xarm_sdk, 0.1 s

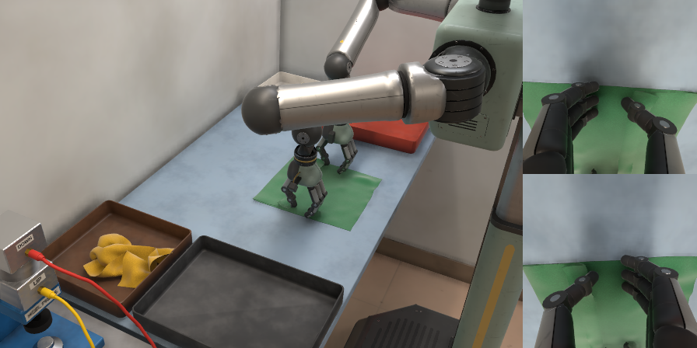R 405 -110 24, 0 -1 -100, -100 1 0, 33, tips 0 -26 145, 23 25 147, 0 24 147, -23 25 147. L 407 127 22, 0 0 -100, 100 -1 0, 32, tips 0 26 145, 23 -24 147, 0 -24 147, -23 -24 147. Base. Camera -46 1226 933, 39 -73 -56, -88 -47 0
right.set_servo_cartesian([405.4, -110.0, 23.6, 179.9, -0.5, -90.5])
right.set_gripper_position(220)
right.move_thumb(0.0, -25.9, 144.7)
right.move_index(23.0, 24.7, 146.6)
right.move_middle(0.0, 24.5, 146.6)
right.move_ring(-23.0, 24.7, 146.9)
left.set_servo_cartesian([406.8, 127.4, 21.6, 179.7, 0.0, 89.4])
left.set_gripper_position(219)
left.move_thumb(0.0, 26.0, 144.9)
left.move_index(23.0, -24.5, 146.5)
left.move_middle(0.0, -24.1, 147.0)
left.move_ring(-23.0, -24.4, 146.6)
base.move(0.0, 0.0, 0.0)

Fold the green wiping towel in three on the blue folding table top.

right.set_servo_cartesian([405.4, -110.0, 23.6, 179.9, -0.4, -90.5])
right.set_gripper_position(221)
right.move_thumb(0.0, -25.6, 144.7)
right.move_index(23.0, 24.8, 146.6)
right.move_middle(0.0, 24.1, 146.5)
right.move_ring(-23.0, 24.8, 146.9)
left.set_servo_cartesian([407.2, 128.4, 20.9, 179.7, 0.0, 89.4])
left.set_gripper_position(216)
left.move_thumb(0.0, 25.7, 144.9)
left.move_index(23.0, -24.1, 146.5)
left.move_middle(0.0, -24.2, 147.0)
left.move_ring(-23.0, -24.0, 146.6)
base.move(-0.1, 0.0, 0.0)
